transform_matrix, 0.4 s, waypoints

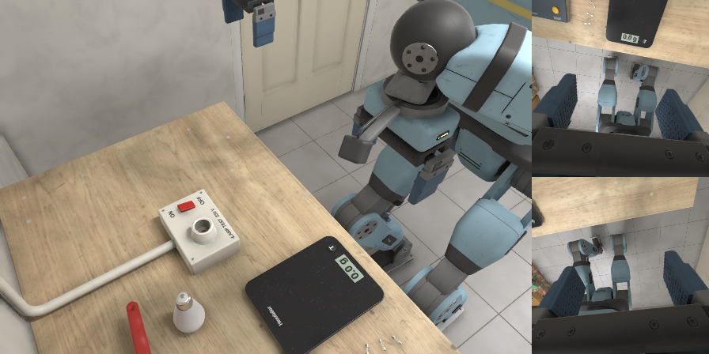R 534 -251 356, 0 0 -100, 0 -100 0, 94. L 568 159 360, 0 0 -100, 0 -100 0, 94. Camera 904 383 750, -36 -56 -74, -84 55 -1
right matrix: 1.000 0.000 0.000 0.534 0.000 -1.000 0.000 -0.251 0.000 0.000 -1.000 0.356; gripper: 0.094
left matrix: 1.000 0.000 0.000 0.568 0.000 -1.000 0.000 0.159 0.000 0.000 -1.000 0.360; gripper: 0.094

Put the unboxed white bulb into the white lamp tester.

left matrix: 1.000 0.000 0.000 0.578 0.000 -1.000 0.000 0.153 0.000 0.000 -1.000 0.351; gripper: 0.089
